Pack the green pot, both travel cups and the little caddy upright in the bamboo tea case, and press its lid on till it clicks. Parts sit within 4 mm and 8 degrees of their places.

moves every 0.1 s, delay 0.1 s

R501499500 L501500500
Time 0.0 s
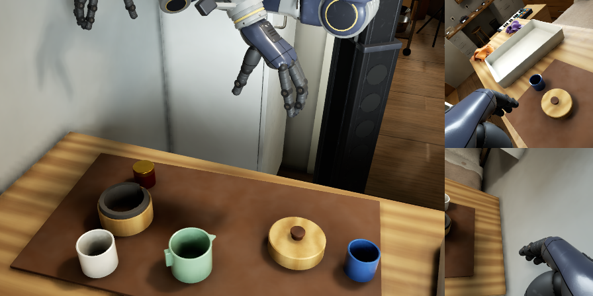C536 R438590496500600493426495433096t515488623i521606624m504606625r487607622l472604602e466597569 L520603430492600495416496554096t515512623i521394624m504394625r487393622l472396602e502581520

Lm500502500
Li498500500m500519499r500511501l500502501
Li496500500m500544485r500542494l502524507
Li495500500m502555462r502564467l506554496
Lm502541456r503551448l507561468
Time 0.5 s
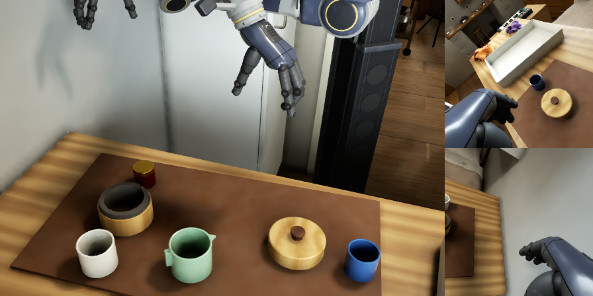C536 R438590496500600493426495433096t515488623i521606624m504606625r487607622l472604602e466597569 L520603430492600495416496554086t515512623i518395624m504427618r487422620l473410608e502581520

Li498500500m502518469r502524456l505539455
Lr501504479l501511465
Lm500501493l500499483
Lr500500498
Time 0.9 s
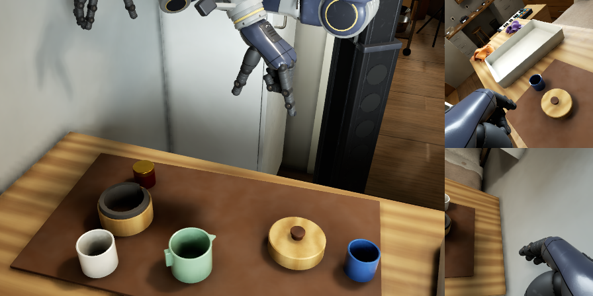C536 R438590496500600493426495433096t515488623i521606624m504606625r487607622l472604602e466597569 L520603430492600495416496554071t515512623i516395624m506456579r490461571l479462566e502581520

L500501498r500499496l501500497
L497503494r500499496
L490507485r500500498
L484512476500501499500r500500499
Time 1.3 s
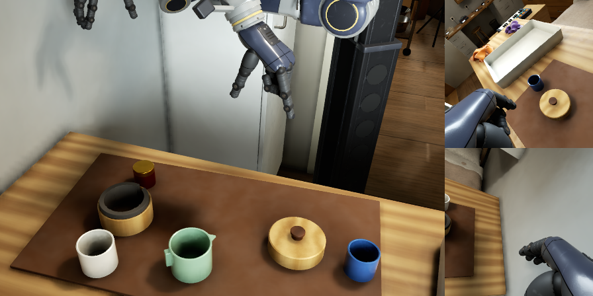C536 R438590496500600493426495433096t515488623i521606624m504606625r487607622l472604602e466597569 L518604428492600495416496555072t515512623i516395624m506456575r490460567l479461560e502581519

R501500500 L479517469501503499500e487504474
L476520464501504499500t500499500i500501500e487502471
L474522463501504498500t500495501i500504501e488504470
L474523463501505498500t500496501i500505501e489506466
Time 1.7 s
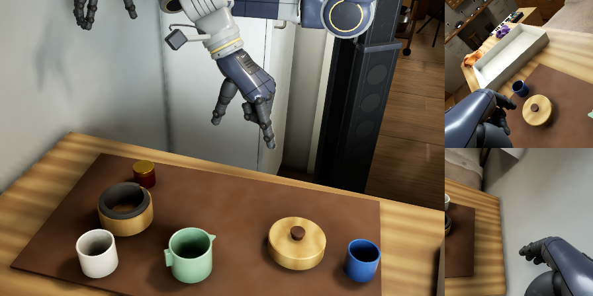C536 R438590496500600493426495433096t515488623i521606624m504606625r487607622l472604602e466597569 L508612414494600497419497558070t515511623i516396624m506456575r490460566l479461560e496582509

L474524463501505498500t500496501e491509466
L475525463500505498500e493509466
L475527464500505499500e495509466
L476529466500504499500e497511466
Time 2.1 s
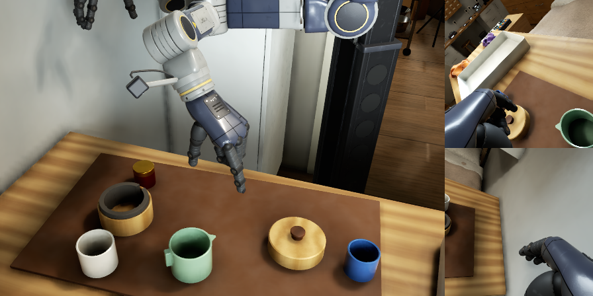C536 R438590496500600493426495433096t515488623i521606624m504606625r487607622l472604602e466597569 L497623398498600499423499564064t515507624i516400625m506456575r490460566l479461560e492585494

L480530471500504499500e499512469
L484531476500503499500e501513474
L489525485
L495517493
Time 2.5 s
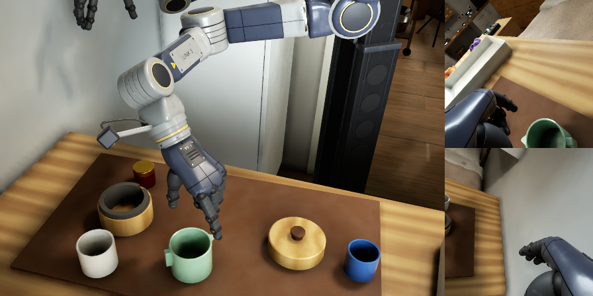C536 R438590496500600493426495433096t515488623i521606624m504606625r487607622l472604602e466597569 L489637386500600501426500567063t515507624i516400625m506456575r490460566l479461560e492590481

L499509498
hold
hold
hold
hold
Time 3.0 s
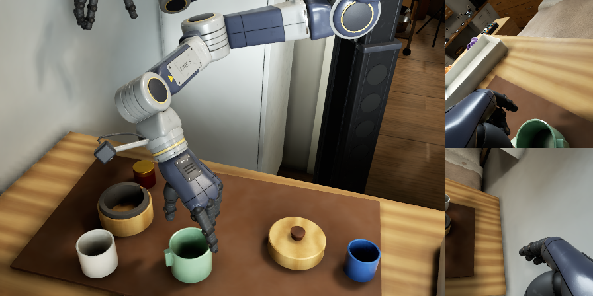C536 R438590496500600493426495433096t515488623i521606624m504606625r487607622l472604602e466597569 L488640385500600500426500567063t515507624i516400625m506456575r490460566l479461560e492593478

hold
hold
L501498502
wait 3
L501501501
L501504501
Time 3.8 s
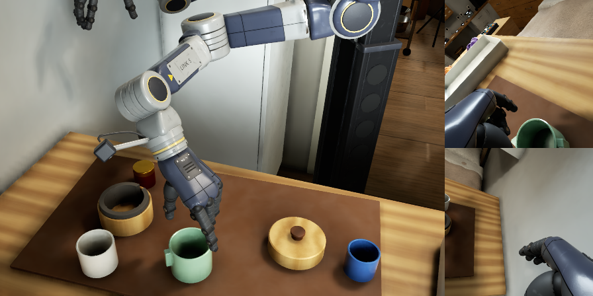C536 R438590496500600493426495433096t515488623i521606624m504606625r487607622l472604602e466597569 L488640385500600500426500567063t515507624i516400625m506456575r490460566l479461560e492593479

L500509501
L500513501
L500514502
L500513502500501500500
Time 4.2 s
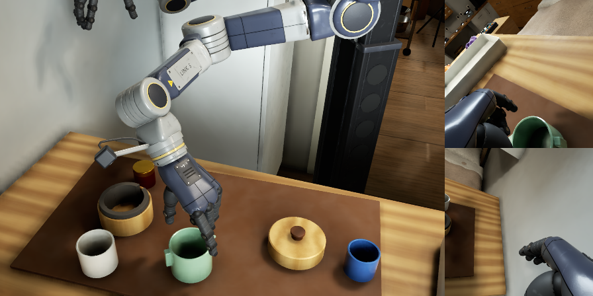C536 R438590496500600493426495433096t515488623i521606624m504606625r487607622l472604602e466597569 L487644385500600500426500567063t515507624i516400625m506456575r490460566l479461560e493595479

L500510501
L501506501
L501502501
hold
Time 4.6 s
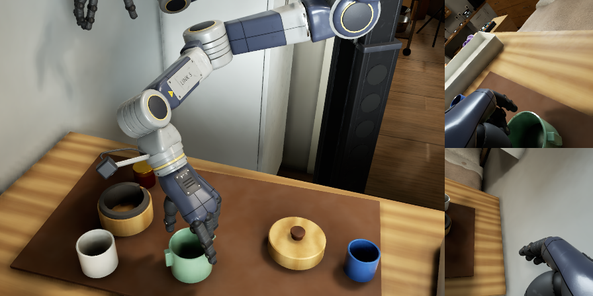C536 R438590496500600493426495433096t515488623i521606624m504606625r487607622l472604602e466597569 L487649385500600500426500568063t515507624i516400625m506456575r490460566l479461560e494598479

hold
Lt500491500i500510500
Lt500488500i500514500
Lt500489500
Lt500496500i500501500
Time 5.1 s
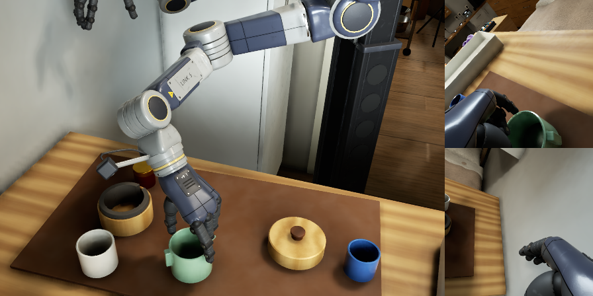C536 R438590496500600493426495433096t515488623i521606624m504606625r487607622l472604602e466597569 L487649385500600500426500568051t515499625i516409625m506456575r490460566l479461560e494598479

Lt500496500i500506500m500500499l500500499
Lt500488500i500515500m500500497r500500497l500500498
Lt501479500i501524499l500500497
Lt501477499i502524498m500500497r500500497
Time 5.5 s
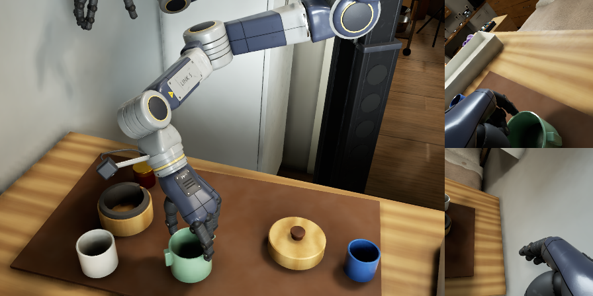C536 R438590496500600493426495433096t515488623i521606624m504606625r487607622l472604602e466597569 L487649385500600500426500568048t515497624i515412625m506456573r490460565l479461559e494598479

L501497501t501475499i502524498m500500497r500500497l501499497
L501493501m500500497r500500497e498494498
L501487501m501500497r500500497l501499498e497490498
L501481501m501500497r500500497l500500498
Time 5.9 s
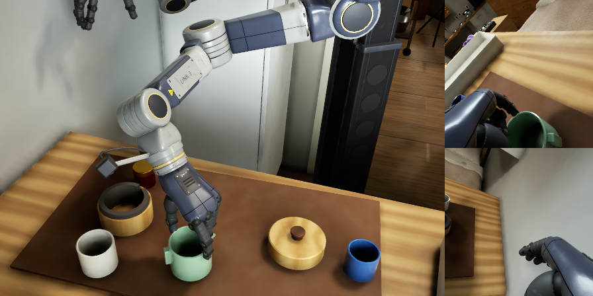C536 R438590496500600493426495433096t515488623i521606624m504606625r487607622l472604602e466597569 L487647385500600500426500568047t515496625i516413625m506456569r490460561l479460555e493597479

L501480501
L501484501m500500497r500499497l500500498
L501491501
L501496500m500500497l500499498
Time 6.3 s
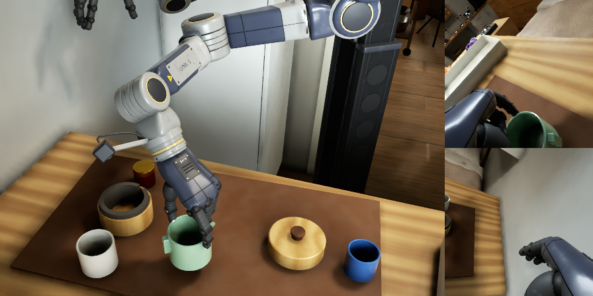C536 R438590496500600493426495433096t515488623i521606624m504606625r487607622l472604602e466597569 L487641385500600500426500568047t515496625i516413625m507456566r490460559l479460553e492593479

hold
Lm500499498r500499499
hold
L501495502
L500490503r499499499l500499499
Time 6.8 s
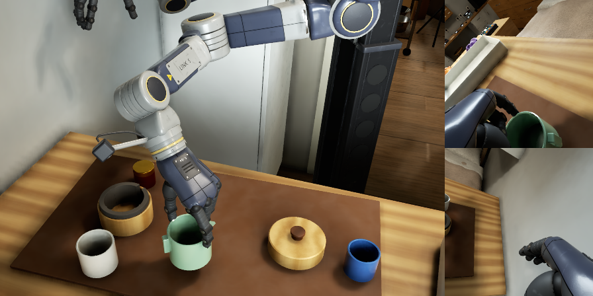C536 R438590496500600493426495433096t515488623i521606624m504606625r487607622l472604602e466597569 L487640385500600500426500568047t515496625i516413625m507455563r490459557l478459551e492593479

L495485506500506500500
L490482511500515500500
L486483514500524500500e500491526
L486487514500529500500e501491528
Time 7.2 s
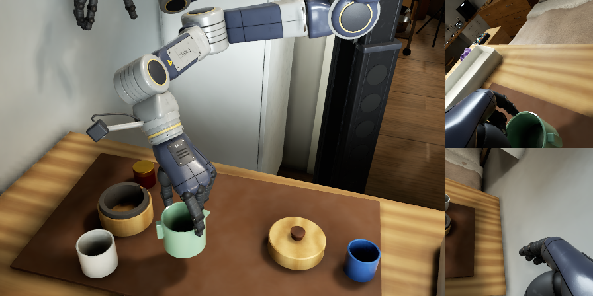C536 R438590496500600493426495433096t515488623i521606624m504606625r487607622l472604602e466597569 L484634388500600500437500578047t515496625i516413625m507455563r490458556l478458551e492591483

L488492513500532500500e502492526
L489495512500532500500e502491522
L488496511500532500500e502488519
L489497511500532500500e501485513
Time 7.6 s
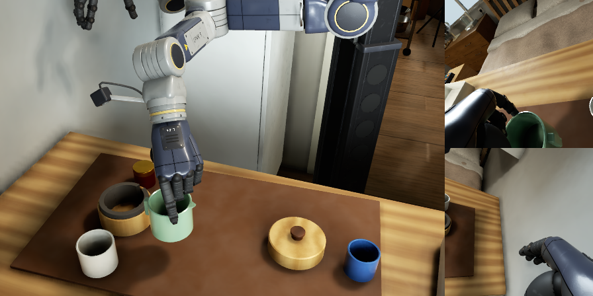C536 R438590496500600493426495433096t515488623i521606624m504606625r487607622l472604602e466597569 L478631393500600500480500598047t515496625i516413625m507455563r490458556l478458551e493587494

L489497512500532500500e501482510
L489497513500532500500e501482507
L489497512499532500500e500481501
L489499511500533500500
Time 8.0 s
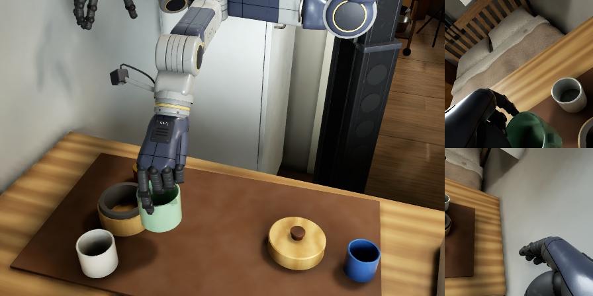C536 R438590496500600493426495433096t515488623i521606624m504606625r487607622l472604602e466597569 L472630398500600500528500596047t515496625i516413625m507455563r490458556l478458551e493579499

L488499511500533500500t503476499i501524498r500499500
L488499511500532501500
L489499512500532501500
L489498512500533500500e497493482
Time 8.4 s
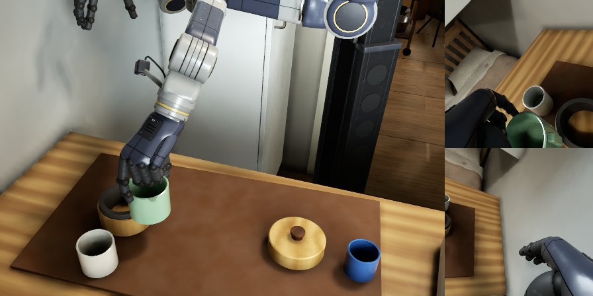C536 R438590496500600493426495433096t515488623i521606624m504606625r487607622l472604602e466597569 L467630403500600500569500572047t516497625i515413625m507455563r490457556l478458551e493573497

L489499512500533500500e497493479
L489499512500532500500t500475498e498493479
L488499512500532500500
L488499512501532500500
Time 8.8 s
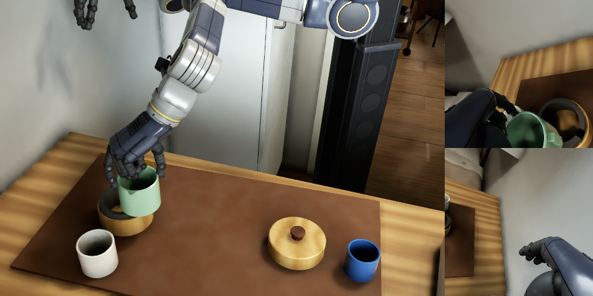C536 R438590496500600493426495433096t515488623i521606624m504606625r487607622l472604602e466597569 L461630408500600500595500531047t516497625i515413625m507455563r490457556l478458550e492570489

L487501513501531500500
L484502516500529501500e499502483
L484503517500522501500e499501489
L488504513500511500500
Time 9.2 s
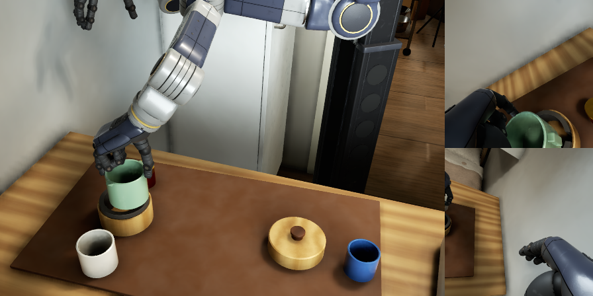C536 R438590496500600493426495433096t515488623i521606624m504606625r487607622l472604602e465597569 L454631414500600500599500486047t516496624i515412625m507455563r490457556l478458550e491571481

L494504508
L498502504
L500499501501500501500
hold
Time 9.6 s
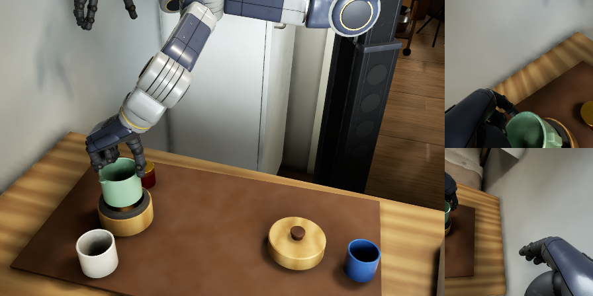C536 R438590496500600493426495433096t515488623i521606624m504606625r487607622l472604602e466597570 L451633417500600500598500481047t516496624i515412625m507455563r490457556l478458550e491572481

Lt500476499
L501499501
L502502501500501500500
L502505500
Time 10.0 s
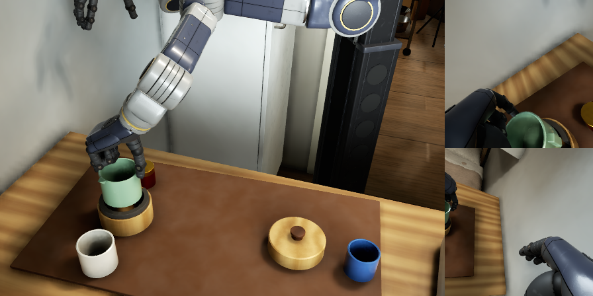C536 R438590496500600493426495433096t515488623i521606624m504606625r487607622l472604602e466597570 L451633416500600501598500480047t515496625i515412625m507455563r490457556l478458550e491572481

L502507500500501501500
L501508500500501501500
L501510500
L501513501
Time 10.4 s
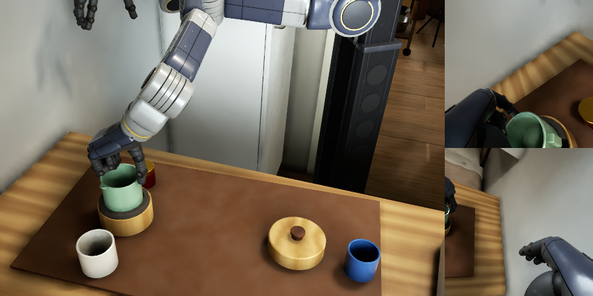C536 R438590496500600493426495433096t515488623i521606624m504606625r487607622l472604602e466597570 L452637416499600501598501479047t515496625i515413625m507455563r490457556l478458550e491574480

L501517501
L501517501
L501514500e500505496
L501510500
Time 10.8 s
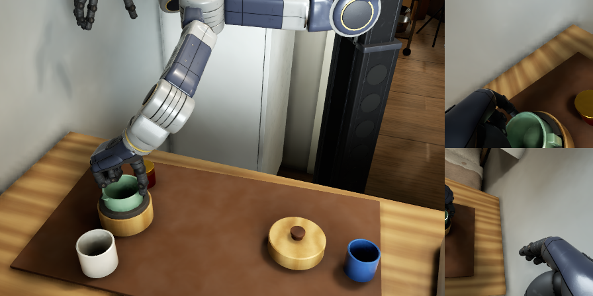C536 R438590496500600493426495433096t515488623i521606624m504606625r487607622l472604602e466597570 L451644416499600501598501478047t515496625i515413625m507455563r490457556l478458550e491578479

L501506501
hold
L501500501
hold
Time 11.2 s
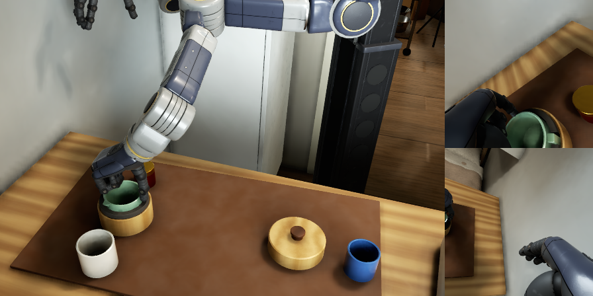C536 R438590496500600493426495433096t515488623i521606624m504606625r487607622l472604602e466597569 L452647416499600501598501479047t515496625i515413625m507455563r490457556l478458550e491579479

hold
Lt501482499i502518499
Lt500494500i500506500
L501499501t500501500i500499500
Lt500502500i499498500
Lt500503500i500497500
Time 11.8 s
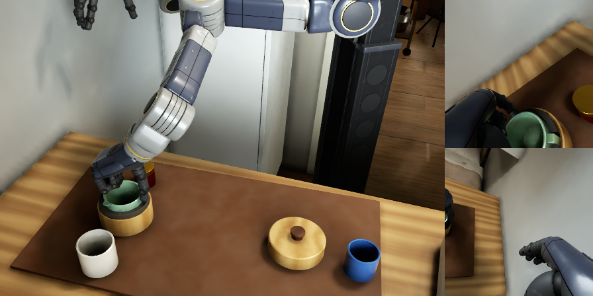C536 R438590496500600493426495433096t515488623i521606624m504606625r487607622l472604602e466597569 L452647416499600501598501479050t514498624i515411625m507455563r490457556l478458550e491579479

Lt500504500i500496500
Lt500508500i500490500m500501505r500502504l500502504
Lt500505500i500492500m500502507r500501504l500501503
Lm500501509r500502507l501502506
Lt501500500l501501502
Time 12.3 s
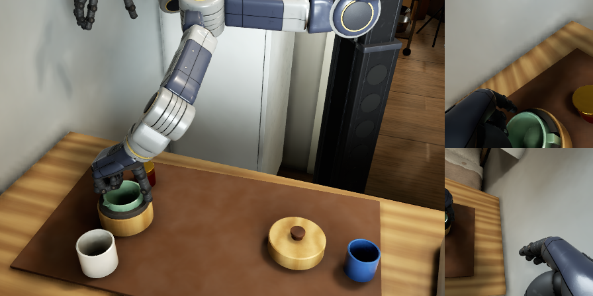C536 R438590496500600493426495433096t515488623i521606624m504606625r487607622l472604602e466597569 L452647416499600501598501479062t514506624i515401625m507457568r490459559l478459554e491579479

Lm499499504r500500504l501502503
L501496501r500500502l501501503
L501492500r500500502
L500487495500497500500m500500501l500500502
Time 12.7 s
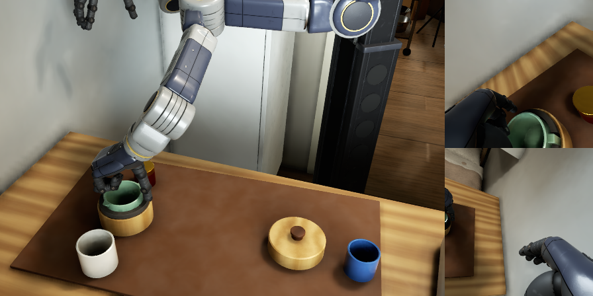C536 R438590496500600493426495433096t515488623i521606624m504606625r487607622l472604602e466597569 L452646416499600501598501478062t515506624i515401625m506456573r490459564l479461558e491579479

L499484489502492500500r500500501
L498487486504484499500
L497493484506476499500t500496500i501504500e500495496
L498496485507472500500t500494501i501507501e500495498
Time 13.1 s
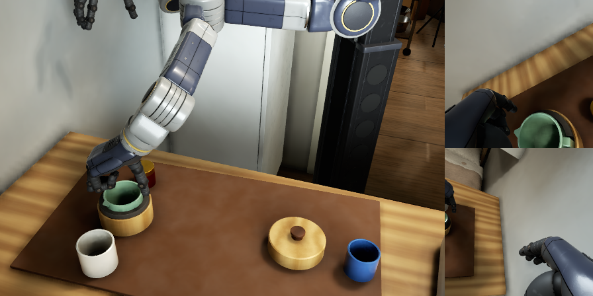C536 R438590496500600493426495433096t515488623i521606624m504606625r487607622l472604602e466597569 L451641411500600505600501496062t515506624i515401625m506456574r490460566l479461559e491576477

L499497486507470501500t500497500i500503500e500495502
L499498487507470502500t500493501i500507501m500500499e500497505
L499498487506471503500t500501500i500499500m501500500e500497506
L499498487506471504500m500500501
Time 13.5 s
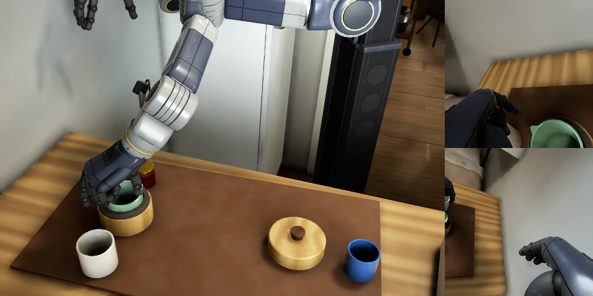C536 R438590496500600493426495433096t515488623i521606624m504606625r487607622l472604602e466597570 L449640405493599515592500540052t515499625i515408626m506456574r490460566l479461559e491574478

L499499487506471504500m500500501
L499500487505471504500t500501499
L499500488505471505500e500500508
L500500489504471506500e500498508
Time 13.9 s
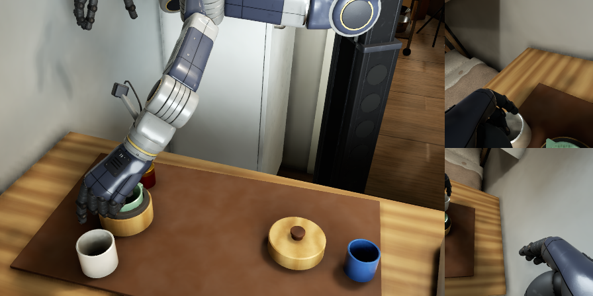C536 R438590496500600493426495433096t515488623i521606624m504606625r487607622l472604602e466597570 L448640399479596518566500575056t515502625i515405626m506456575r490460566l479461559e491574481

L500499488503471507500e501499509
L500500488503471507500e501501511
L499500488502471507500e500504507
L498500486501475506500
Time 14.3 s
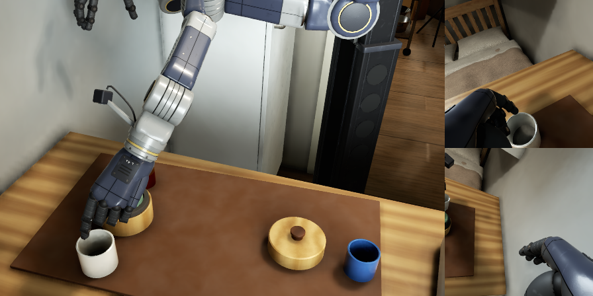C536 R438590496500600493426495433096t515488623i521606624m504606625r487607622l472604602e466598569 L447640393463592510528500596056t515502624i515405626m506456575r490460566l479461559e491573485

L498504485501480505500
L498504487500488503500
L499504492
L501501496500499500500
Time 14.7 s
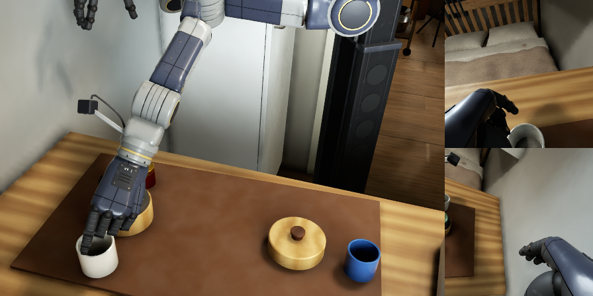C536 R438590496500600493426495433096t515488623i521606624m504606625r487607622l472604602e466597570 L445642387456590501504500600056t515502624i515405626m506456575r490460566l479461559e491576485

hold
L501499501
hold
hold
L501502501
